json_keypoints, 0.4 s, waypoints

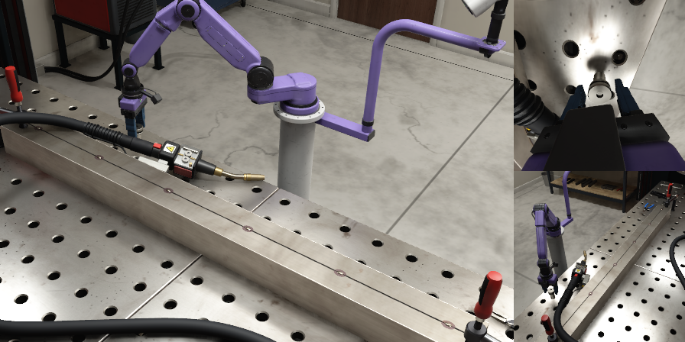R 334 -401 62, 0 0 -100, -94 -35 0, 56. Camera 1599 945 1186, -67 -46 -58, -58 82 2
{"arm": {"points": [334.4, -401.0, 181.9, 369.9, -387.9, 61.8, 298.6, -414.2, 61.9]}}

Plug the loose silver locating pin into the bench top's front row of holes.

{"arm": {"points": [333.7, -400.4, 190.9, 357.1, -391.7, 70.8, 309.8, -409.1, 70.9]}}
